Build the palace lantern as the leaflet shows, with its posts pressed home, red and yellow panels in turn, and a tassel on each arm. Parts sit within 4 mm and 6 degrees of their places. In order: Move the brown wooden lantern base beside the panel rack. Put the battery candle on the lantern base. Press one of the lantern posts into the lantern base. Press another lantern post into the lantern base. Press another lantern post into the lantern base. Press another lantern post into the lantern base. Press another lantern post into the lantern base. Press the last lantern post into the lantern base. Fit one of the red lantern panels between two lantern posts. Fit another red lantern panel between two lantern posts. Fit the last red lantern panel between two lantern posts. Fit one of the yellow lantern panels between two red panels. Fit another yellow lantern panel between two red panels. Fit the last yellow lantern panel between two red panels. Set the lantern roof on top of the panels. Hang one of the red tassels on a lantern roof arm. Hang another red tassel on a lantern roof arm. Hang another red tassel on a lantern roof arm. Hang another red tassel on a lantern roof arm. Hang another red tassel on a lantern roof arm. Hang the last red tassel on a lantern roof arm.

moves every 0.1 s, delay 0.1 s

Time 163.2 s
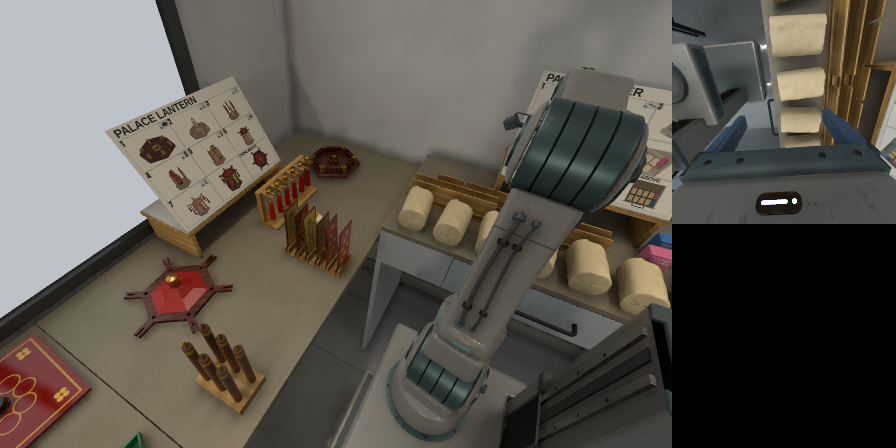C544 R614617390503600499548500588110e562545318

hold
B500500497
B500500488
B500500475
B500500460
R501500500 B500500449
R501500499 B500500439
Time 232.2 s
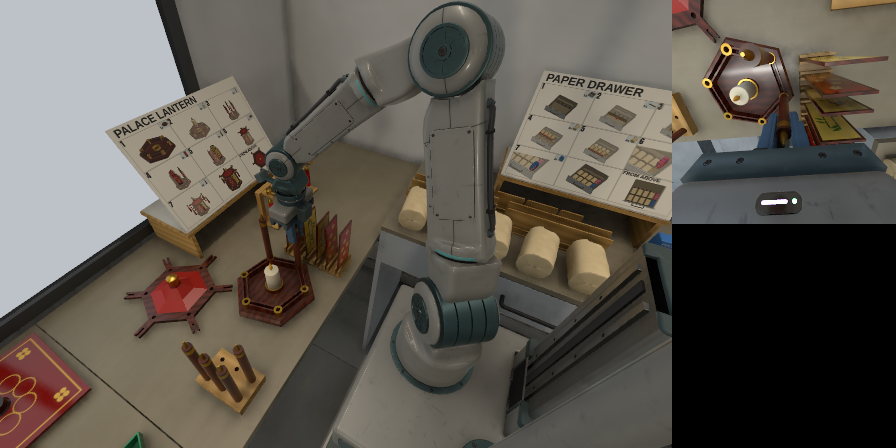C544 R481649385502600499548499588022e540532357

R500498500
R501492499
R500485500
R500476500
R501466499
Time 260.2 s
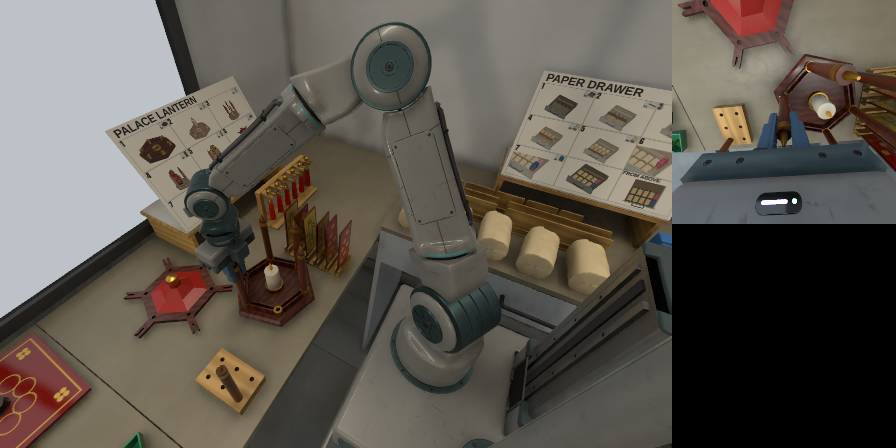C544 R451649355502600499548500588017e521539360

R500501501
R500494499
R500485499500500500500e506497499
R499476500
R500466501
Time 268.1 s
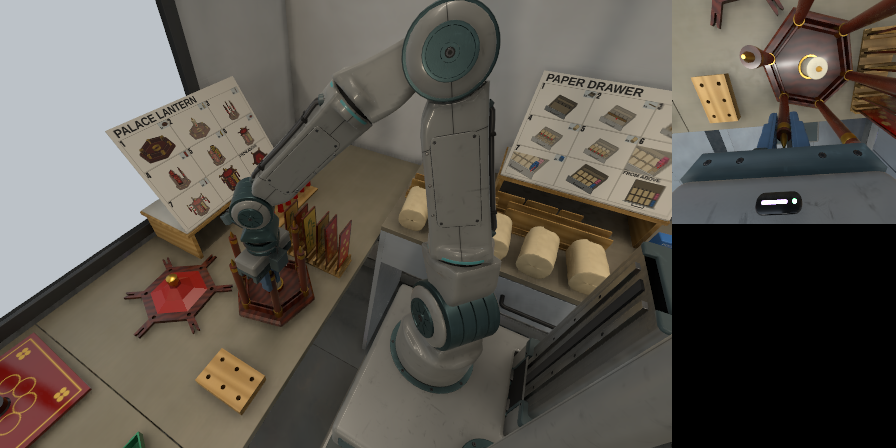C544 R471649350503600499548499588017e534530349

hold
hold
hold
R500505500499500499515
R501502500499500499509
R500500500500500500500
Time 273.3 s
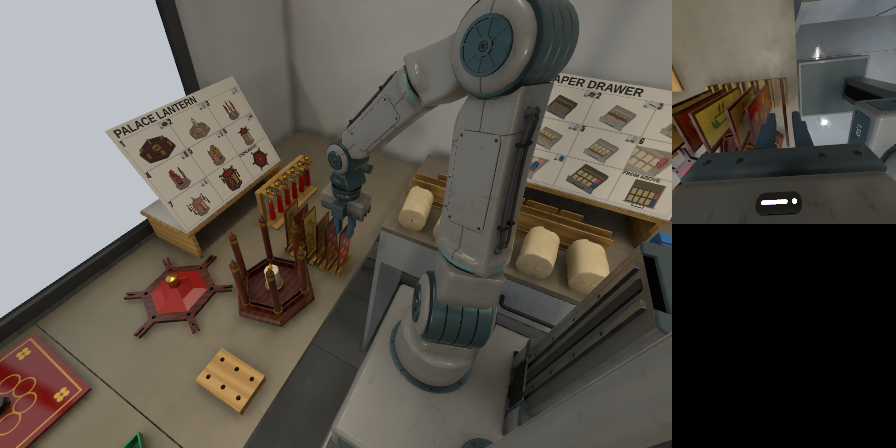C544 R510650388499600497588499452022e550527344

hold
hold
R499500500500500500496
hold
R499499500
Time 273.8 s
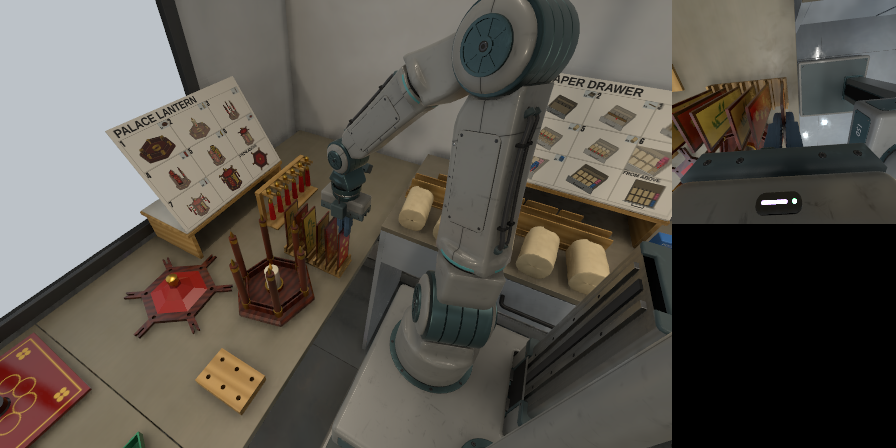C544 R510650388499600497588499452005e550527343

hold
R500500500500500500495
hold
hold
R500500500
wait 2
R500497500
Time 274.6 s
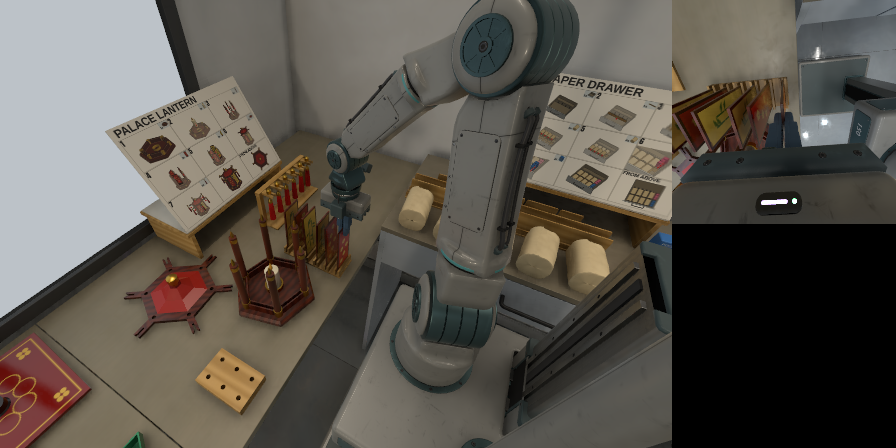C544 R510649388499600497588500452003e550527343

R500493500
R500486500
R500480499
R500473500
R500466500
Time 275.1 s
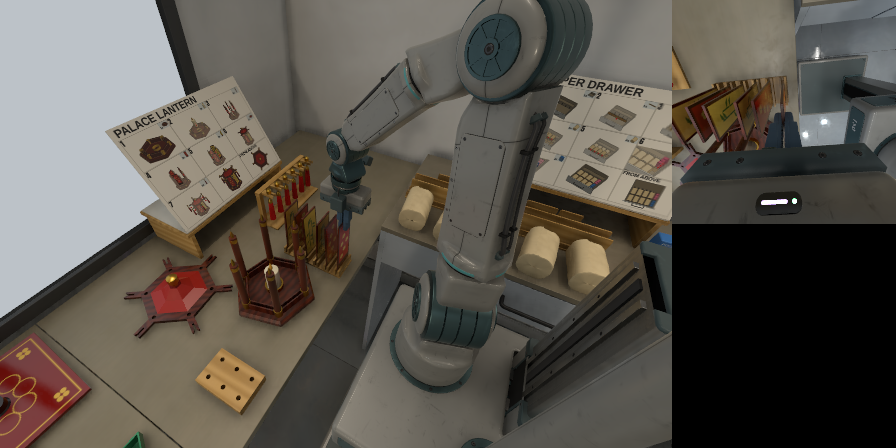C544 R510643388499600497588499452003e550525338

R500457500
R500450500
R500447499
R499448499
R496447495500502500500e491502469
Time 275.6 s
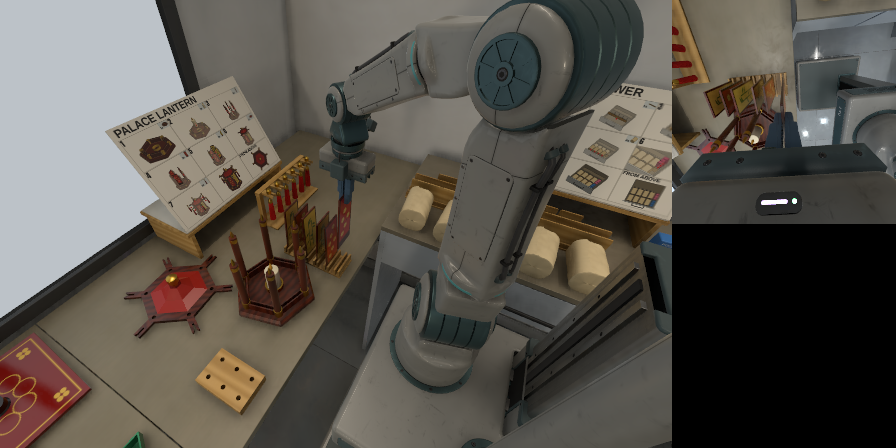C544 R510620388499600497588500452003e547524320

R493447490500504500500
R488454485500505500500
R484465481499505500500
R479479477499506500500
R473490472500508500500
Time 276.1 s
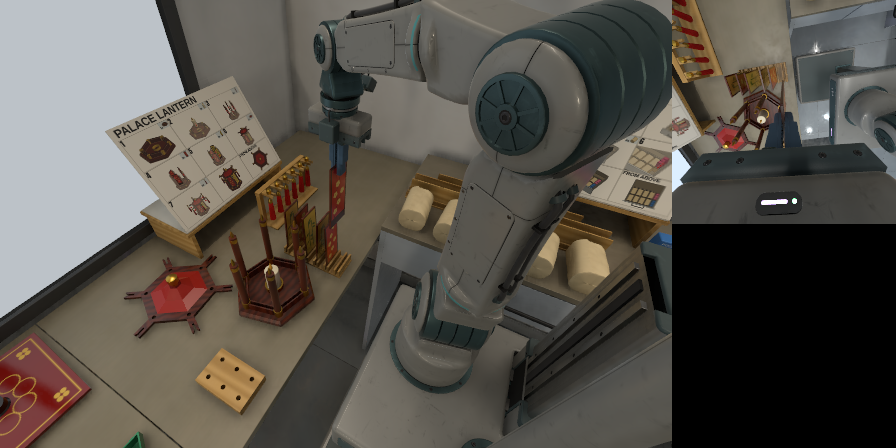C544 R504597381498600497584500446003e543525306

R467497466500509499500e494504482
R463499463500509500500
R464499466500508500500
R468499469499506501500
R473501473499505501500e495502492
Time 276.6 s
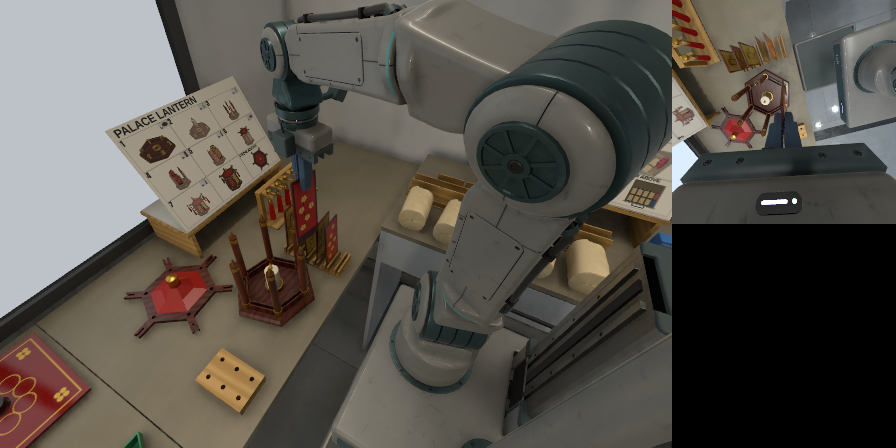C544 R487595365499600498575499434003e540527298

R476504477500504500500
R482505482
R488504489500501500500
R495502495499501501500
hold
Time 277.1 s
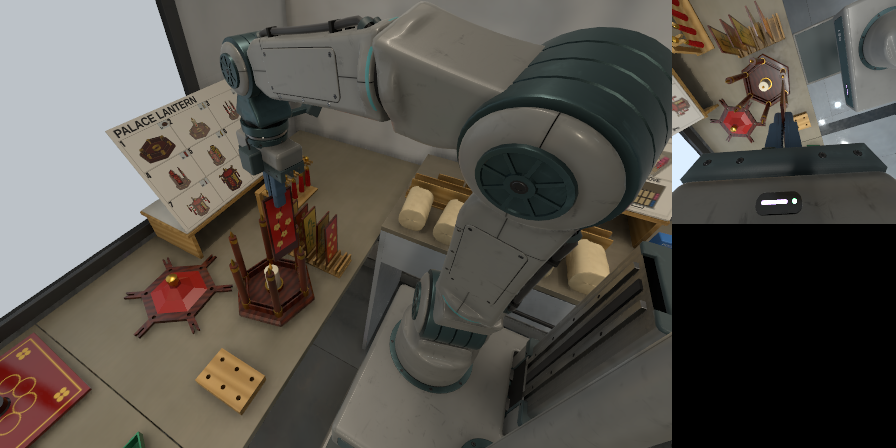C544 R477597356499600498572499430003e538527295

hold
hold
hold
R499504500
R499508500
R499512500
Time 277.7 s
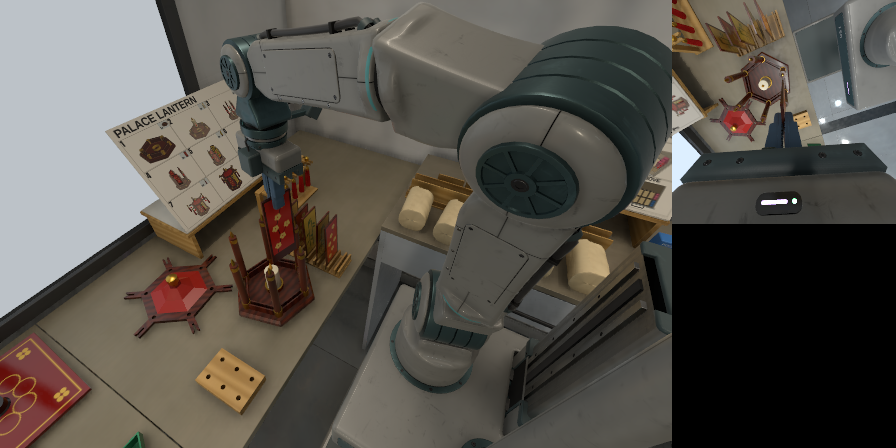C544 R476598355498600497572499430003e538527295

R500513499
R499515499
R499517499
R500520501
R501524501e497500505
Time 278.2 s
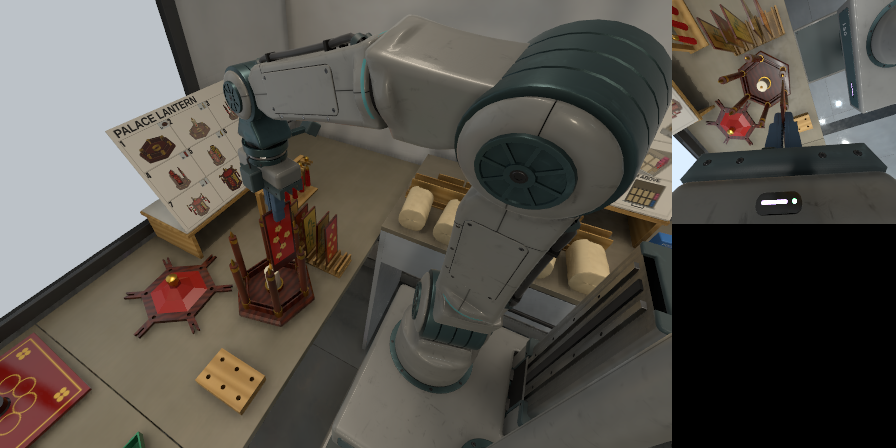C544 R476606355498600497572499430003e538527297

R501529501
R500533500
R500536500
R500536500
R500535499e495498520
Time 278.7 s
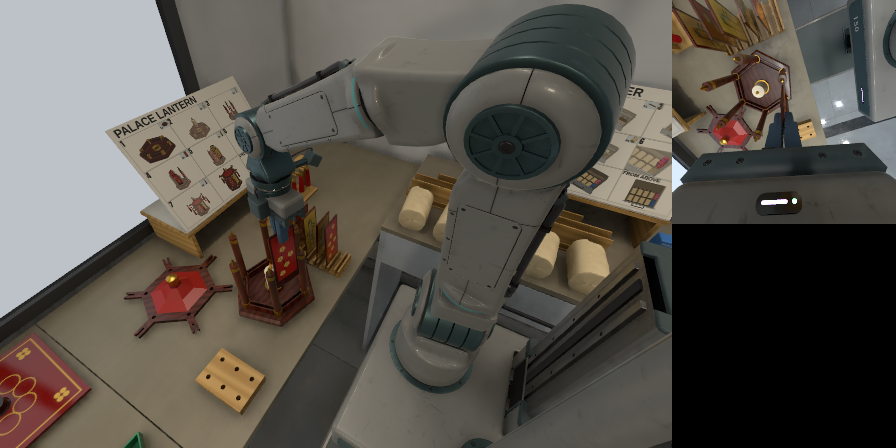C544 R476622355498600497572499430003e537526304

R500532499
R500526500
R500520500
R500516500
R500513500
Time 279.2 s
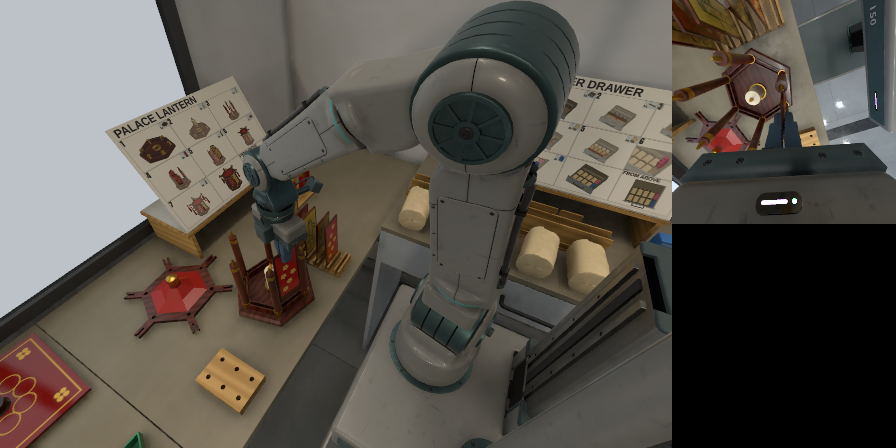C544 R476636355498600497572499430003e532526309

R500507500
R500502500
hold
hold
R500501501
R500502501
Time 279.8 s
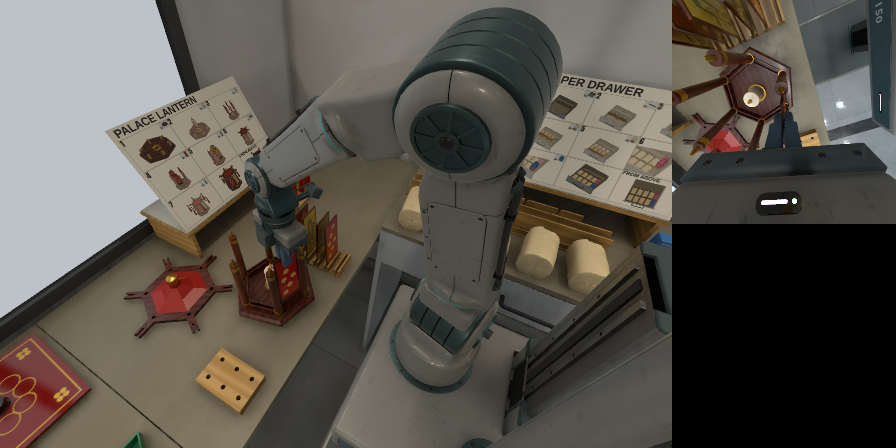C544 R476639355498600497572499430003e529527308

R500504501
R500505500
R500505500
R500505501
hold
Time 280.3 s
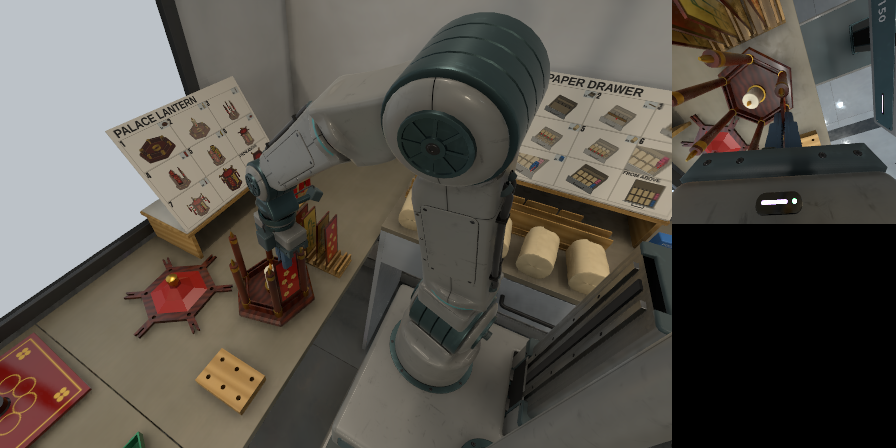C544 R476641355498600497572499430003e526528307

hold
hold
R500501500
R500503500
R500506500
R499507500
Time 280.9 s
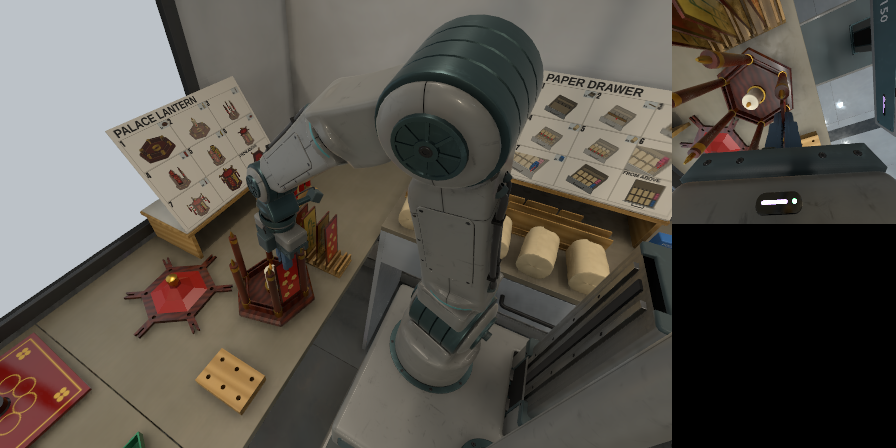C544 R476642355498600497572499430003e525528307

R499507500
R500507500
R500506500
R500504500
hold
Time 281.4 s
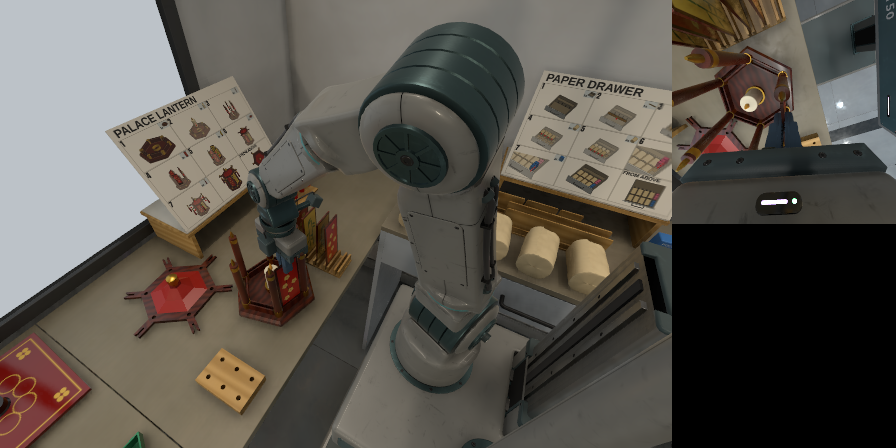C544 R476645355498600497572499430003e522529306

hold
R500502500501500500514
R500501500501500500519
R500499501
R501496501e506497505
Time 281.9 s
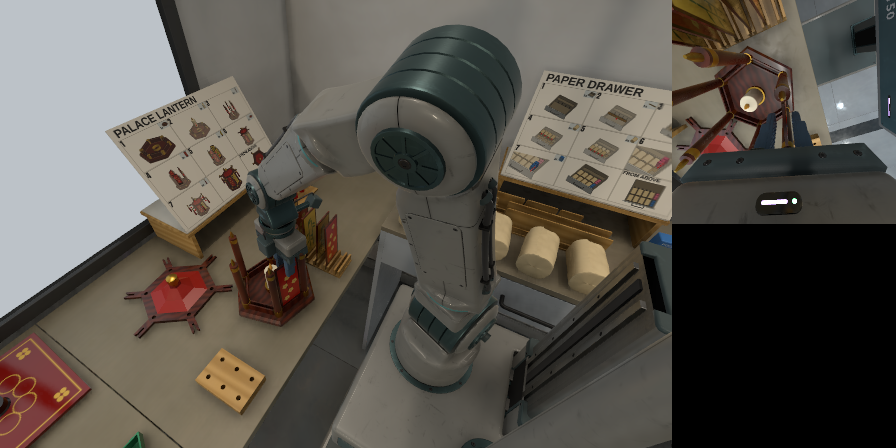C544 R476645355499600498572499430022e522530306

R500489500
R499480500
R499472500
R501470501500499500504
R505477507499497500500
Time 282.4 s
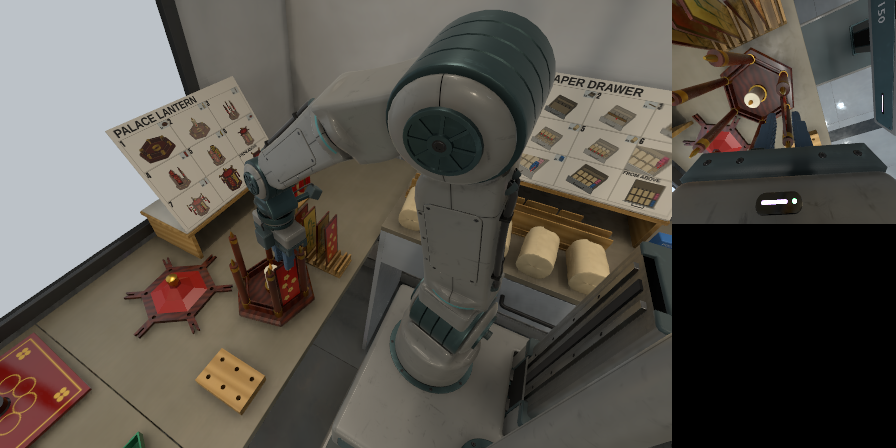C544 R476638355498600498572500430022e529527308

R510485515499495500500e521494520
R519490530500493500500
R526492541500492500504e511497518
R529495545500492500497
R527499542500493500500
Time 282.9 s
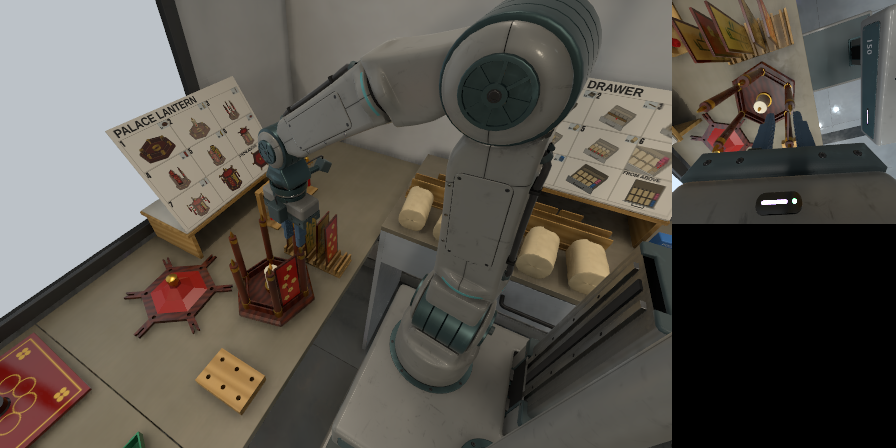C544 R483630366498600497578500437026e539524317

R527502540500492500500
R527505540501492499500
R523509536501493499500
R520513532500494500500
R516517523500496500500
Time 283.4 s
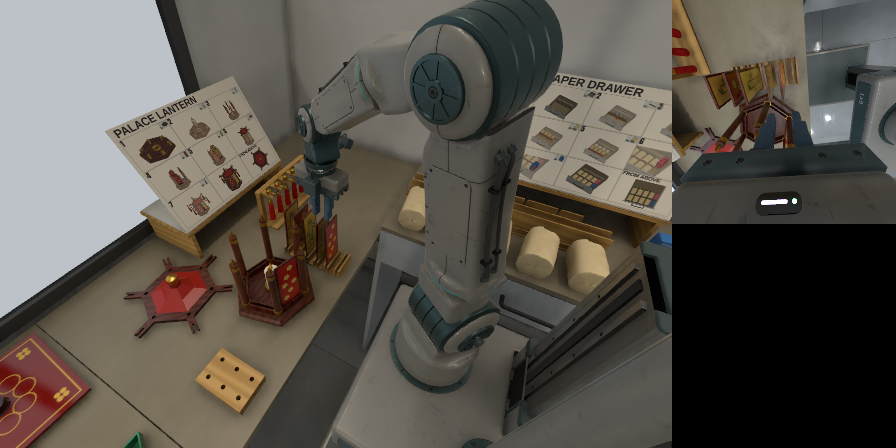C544 R497631386499600497586499448023e531526321

R511518515501497500500
R504513506
hold
hold
hold
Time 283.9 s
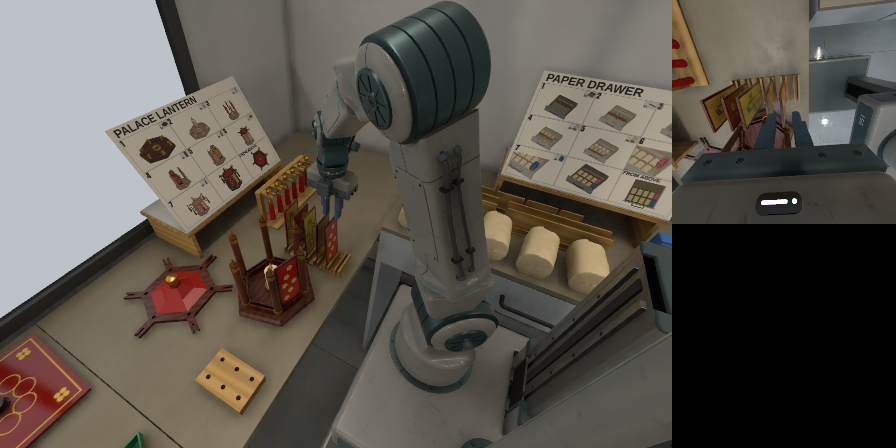C544 R502638393499600497588500452023e522529324

R500504500
R500508500
R499514500e491504505
R499517499
R500520499
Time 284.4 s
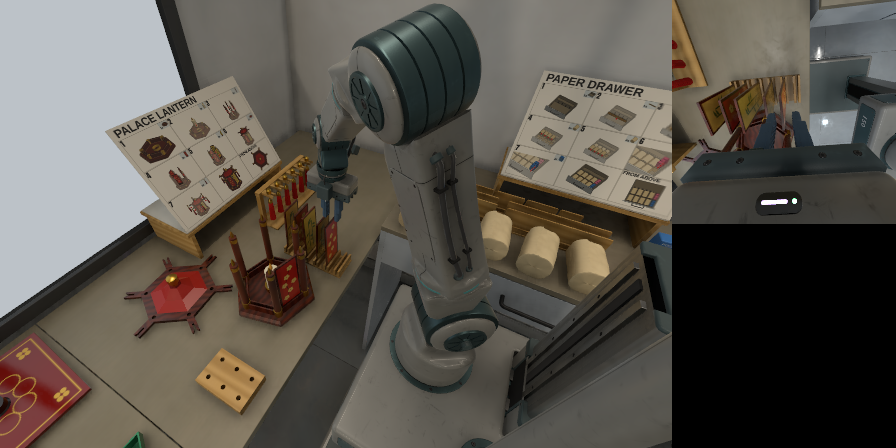C544 R502641393499600497588500452023e520529325

R501519499e478509503
R501515500
R500510500500500500489
R500505500
R501502500500500500486
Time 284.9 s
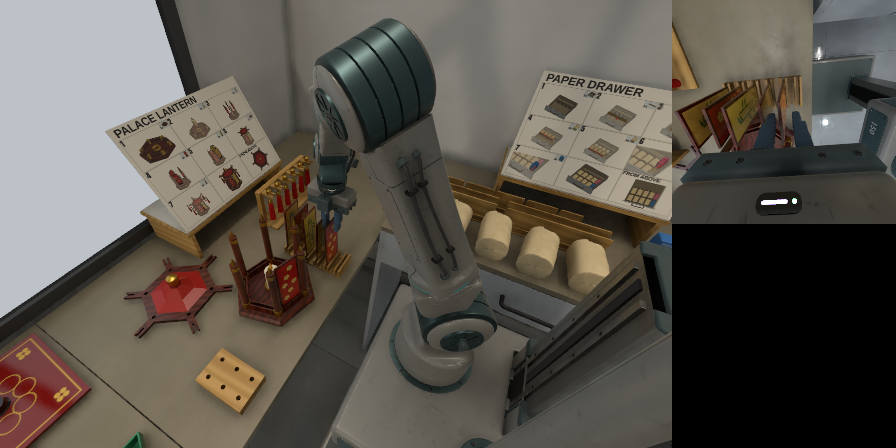C544 R502649393499600497588500452021e512533327

R501500499
R501500499500500500495
hold
hold
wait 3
R500497500
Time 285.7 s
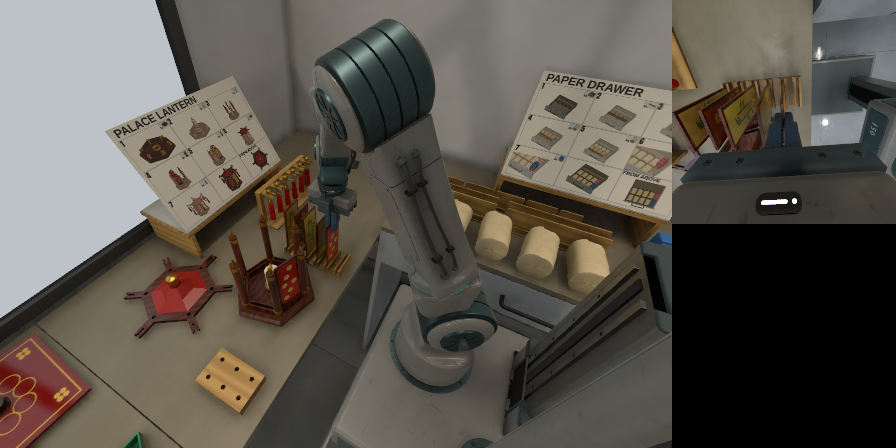C544 R502650392499600497588500452003e512533327

R500493500
R500486500
R499480500
R499472500
R500466500e526490490
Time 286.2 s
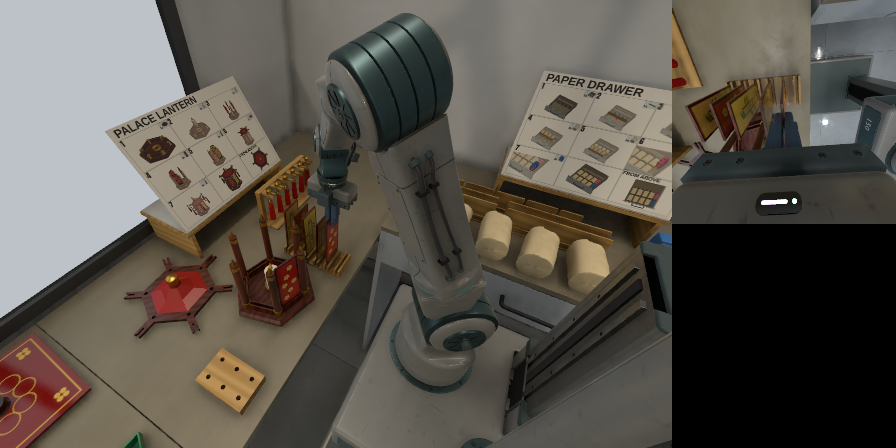C544 R502643392499600497588500452003e515531325

R500456500
R499449500
R500445500
R500445500e526494489
R499445499
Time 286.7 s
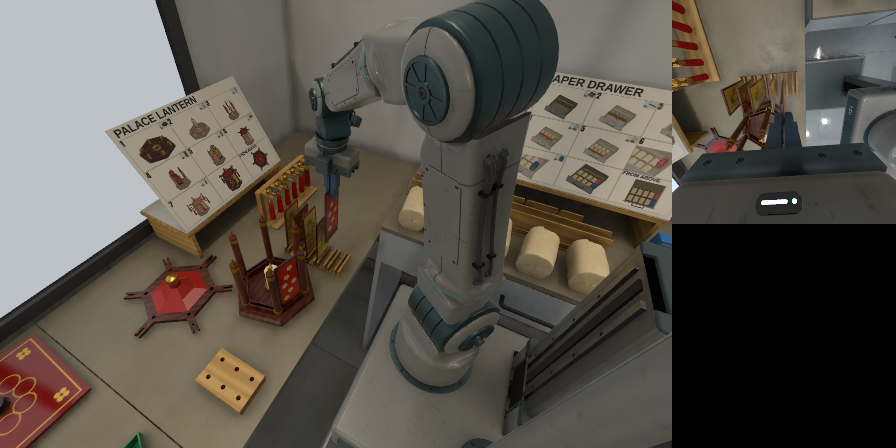C544 R502619393499600497588500452003e532526320

R493447497500498500500
R486456493500494500500e494502486
R480467489499491500500
R468478482499487499500
R459485477500484500500
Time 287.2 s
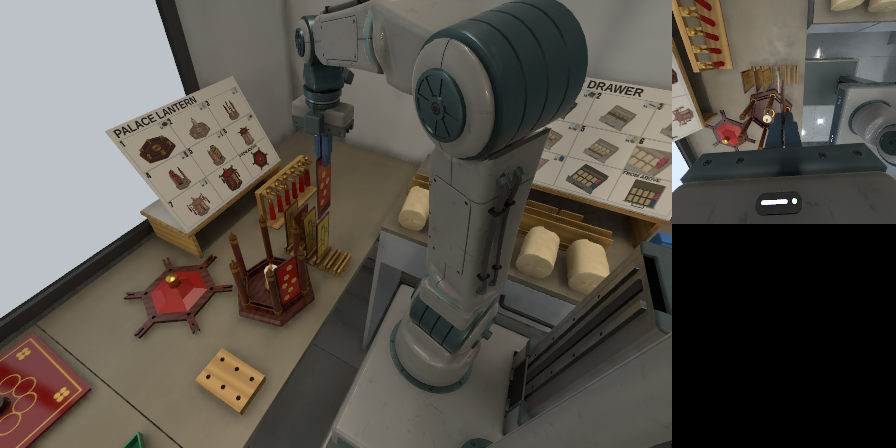C544 R496597389499600497592500460003e533526313

R456492475500483500500e491502495
R457498477500484501500
R459501479500485500500
R462501480500485500500
R464500480500485501500
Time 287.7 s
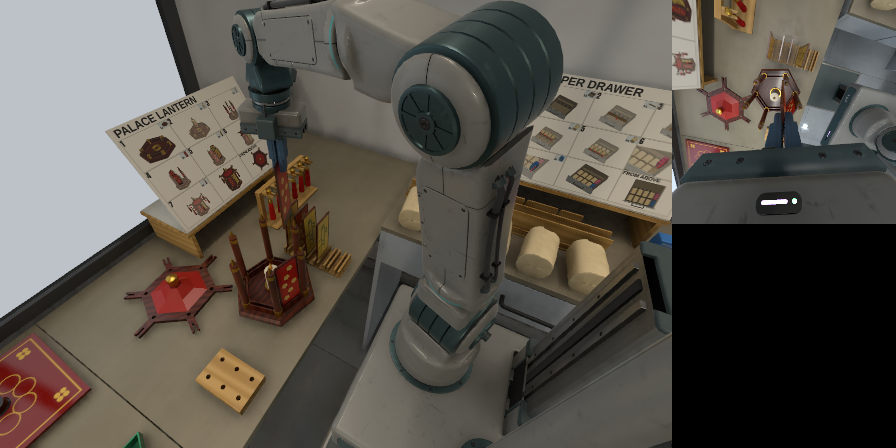C544 R475594378501600497599499487003e529527311

R464501480500486501500
R466502481500486500500
R466503481500486500500
R465504481500486500500
R467506483500486501500
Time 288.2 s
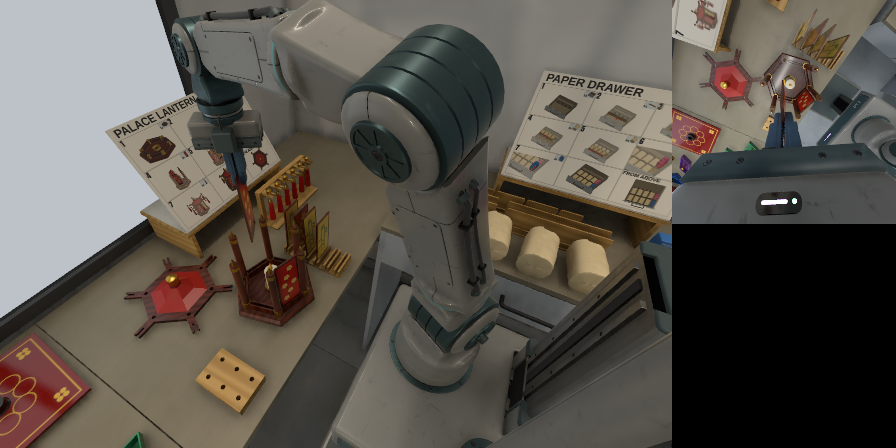C544 R457595369501600497599499513003e519530308

R473506486499489501500
R482504490499492500500
R491501496500496500500
hold
R500500500
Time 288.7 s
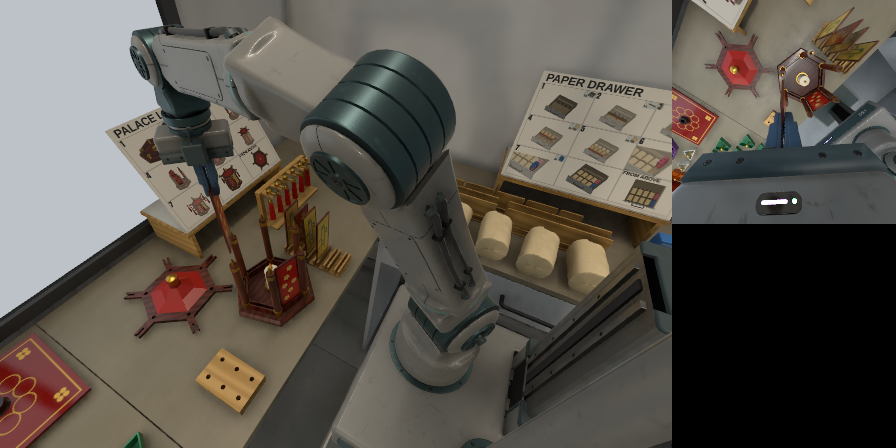C544 R447598364501600497596499527003e511534307

hold
hold
R501504500
R502508501
R502511501
R501512500
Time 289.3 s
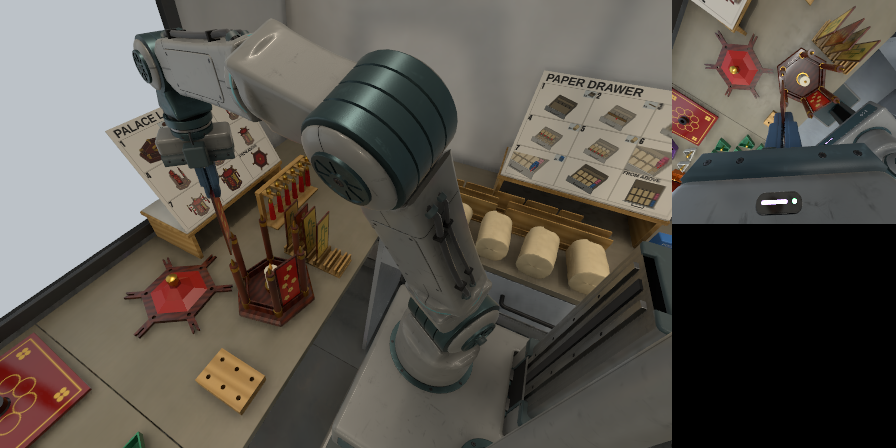C544 R448599364501600497596500527003e511534306

R501515500
R501517500e499500500
R501520501
R501523501
R500529501
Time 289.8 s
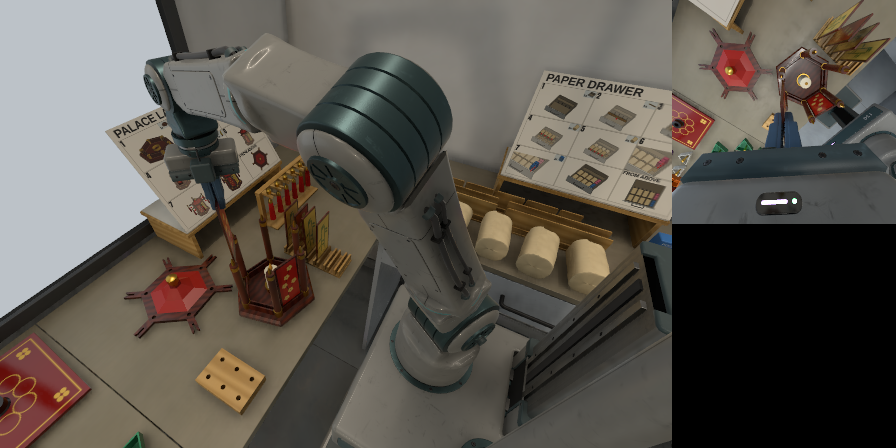C544 R448607364501600497596500527003e510534306

R499534500
R499537501
R499537500e488508500
R500535500
R501532500
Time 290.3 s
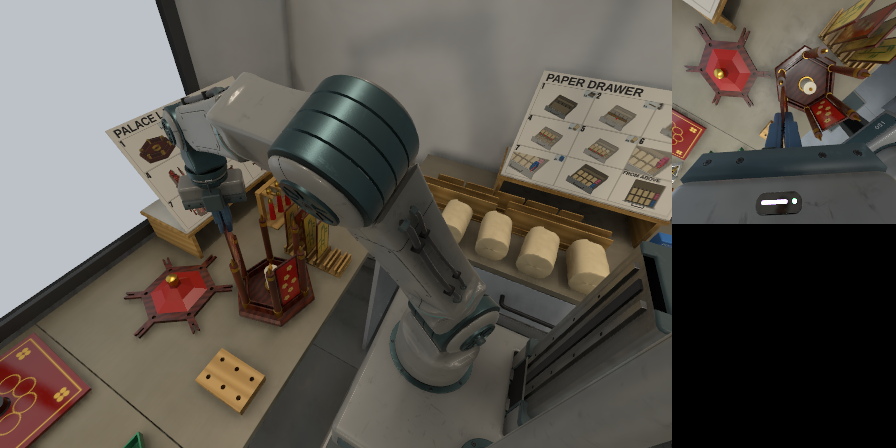C544 R448624364501600497596500527003e504538305

R501526500
R500520499
R500515500
R501512500
R501507500
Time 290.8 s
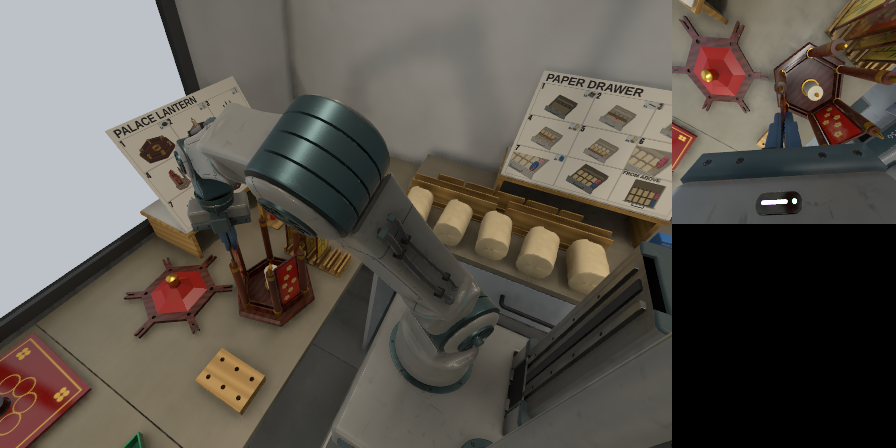C544 R448637364501600497596500527003e499541305

hold
hold
R499501499
R499502499
R499503499
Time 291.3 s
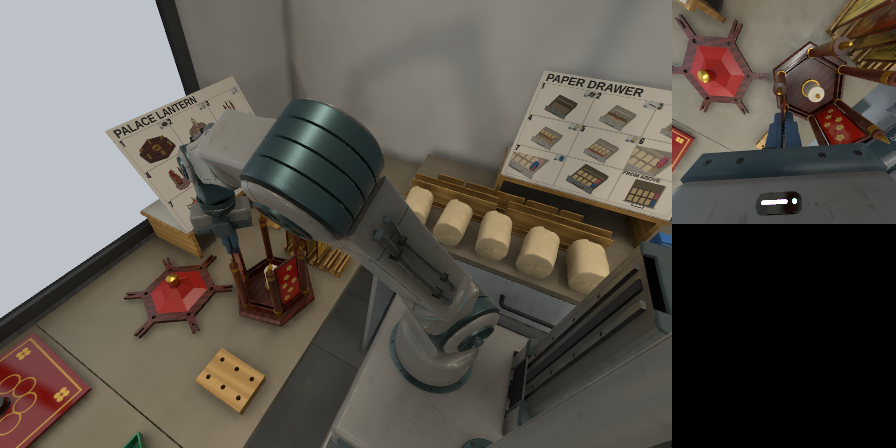C544 R448639364501600497596500527003e498542304

R500503500
R500505500
R500505500
R500504500
hold
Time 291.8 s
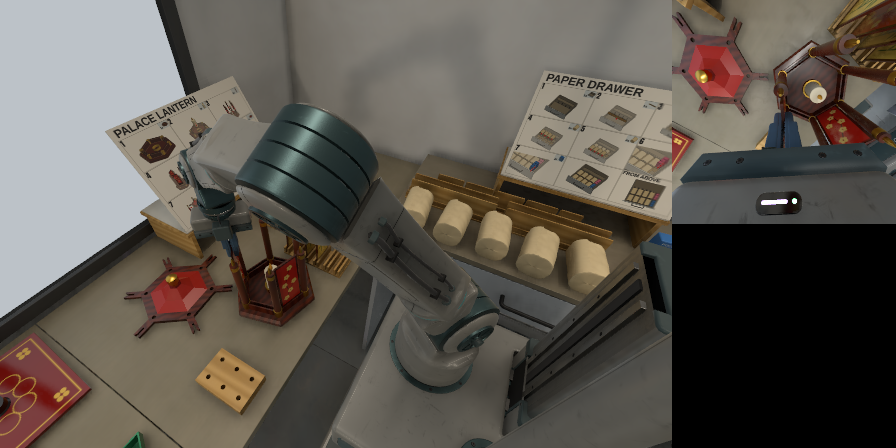C544 R447641364501600497596500527003e497543304

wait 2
R500501500
R501503500
R501506500
R500507500
R500507501e498501503
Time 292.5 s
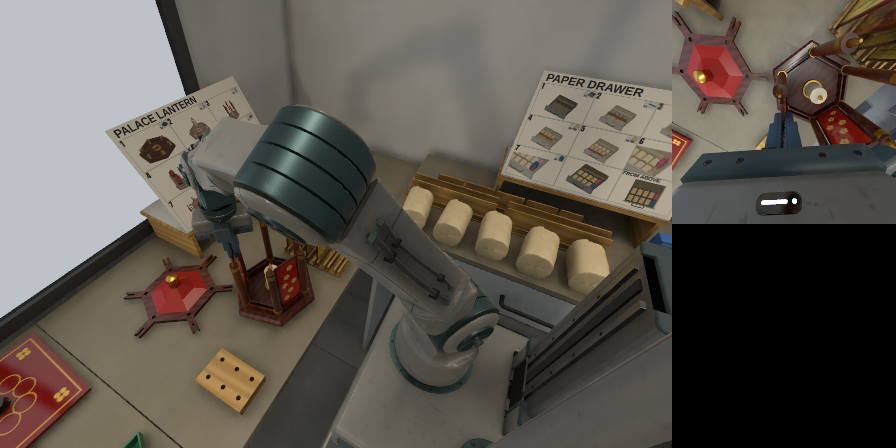C544 R448643364501600497596500527003e497543304

R500507501
R500505501
R500504500
hold
hold
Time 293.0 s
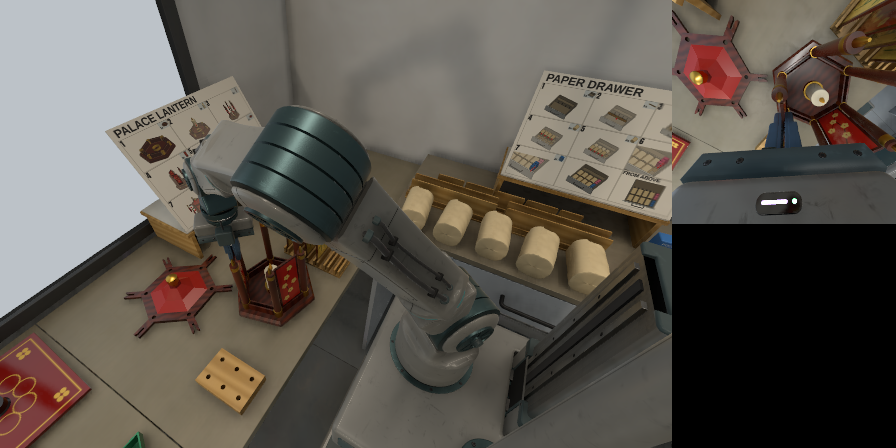C544 R448645364501600497596500527003e496544305

R500501500500500500515
R500499500500500500519
hold
R500496500
R500489500
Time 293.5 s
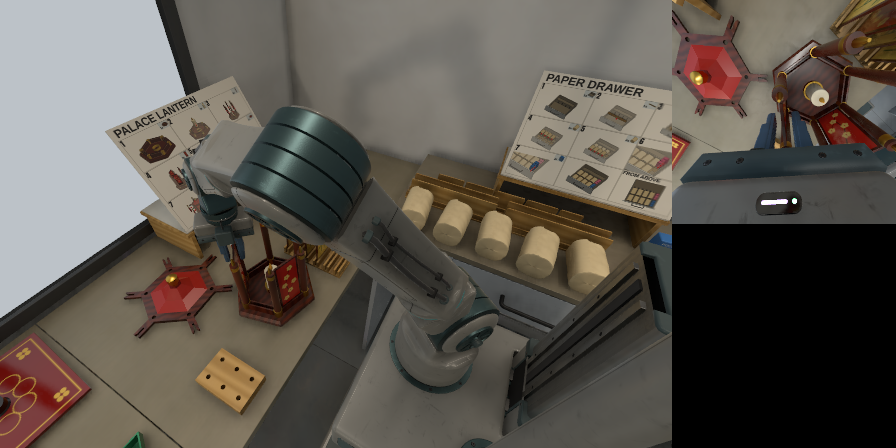C544 R448645364501600497596500527022e496544305

R501480499
R501472499
R502470500500501500504
R505477505500506500500
R510486512500512500497
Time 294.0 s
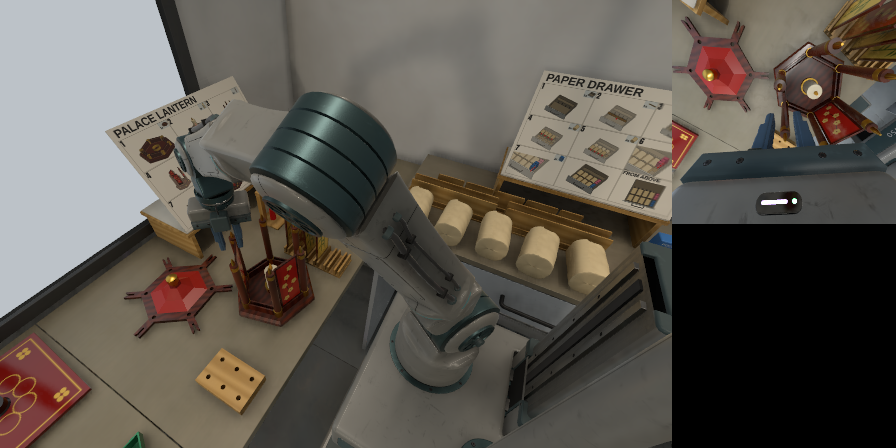C544 R448633364501600497597500526026e501540304

R518491524500517499500e502497509
R525493535500518499500
R530495541500518500500
R531498541500518500500
R531500539500519500500
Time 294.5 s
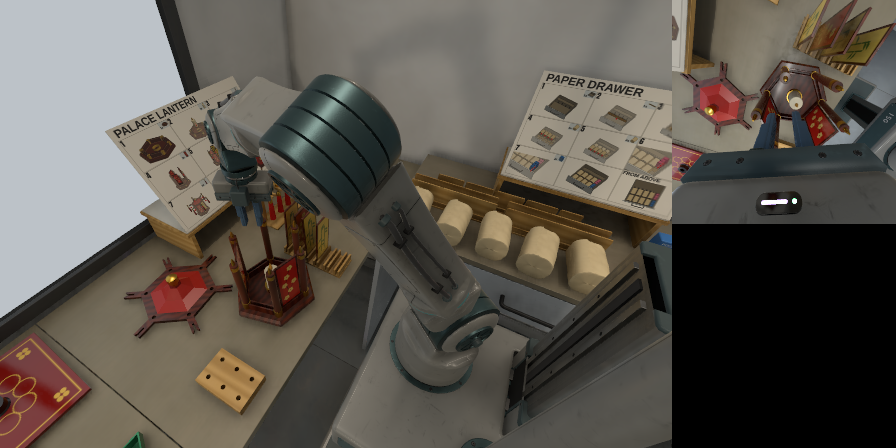C544 R459629378500600497600500497023e502539309

R530501538500519500500
R530503537500518500500e493503520
R530505537500518500500
R528509535500517500500
R525513531501515499500
